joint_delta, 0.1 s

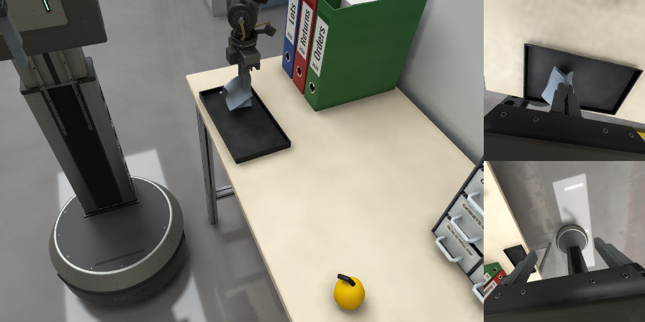R joints 150 -12 -136 77 -38 69 -172, 505 13 481, 0 0 -100, 0 -100 0, 110. L joints 8 111 -58 141 -40 -19 31, 176 502 99, 0 -1 -100, 100 4 0, 4. Torso joints 813. Camera 1011 196 769, -62 23 -75, 34 94 0

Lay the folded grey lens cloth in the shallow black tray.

R500500500500500500500500 L488463506478487482498503
